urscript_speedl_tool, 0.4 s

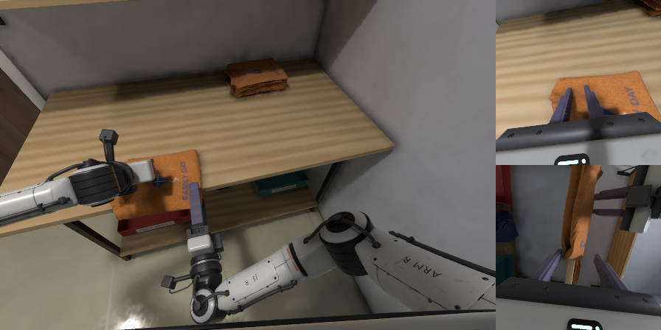R -138 508 294, -24 0 97, 0 -100 0, 80. L -306 488 376, -18 71 69, 97 0 25, 30. Base. Head -3 52. Camera 1294, 0 78 62, 100 0 0

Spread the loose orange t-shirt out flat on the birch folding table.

speedl(in_tool([-0.001, 0.039, -0.007, 0.01, 0.02, 0.00]), a=5) # right
rq_move(135) # right
speedl(in_tool([0.000, 0.000, 0.000, 0.00, 0.00, 0.00]), a=5) # left
rq_move(195) # left
set_base([0.000, 0.000, 0.000])
set_head([0.00, 0.00])
